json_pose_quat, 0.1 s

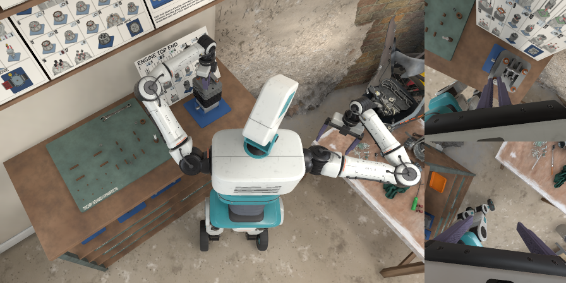R 196 -388 179, -18 10 -98, -50 -87 0, 128. L 465 183 266, 0 0 -100, 95 -31 0, 12. Base. Camera -430 190 1465, 45 -2 -89, -1 -100 2
{"right": {"position": [0.196, -0.388, 0.179], "rotation": [0.026, -0.961, 0.257, 0.099], "gripper": 0.128}, "left": {"position": [0.465, 0.183, 0.266], "rotation": [0.000, -0.808, -0.589, -0.001], "gripper": 0.012}, "base": [0.000, 0.000, 0.000]}

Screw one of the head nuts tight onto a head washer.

{"left": {"position": [0.463, 0.184, 0.266], "rotation": [0.001, -0.920, -0.393, 0.001], "gripper": 0.000}}
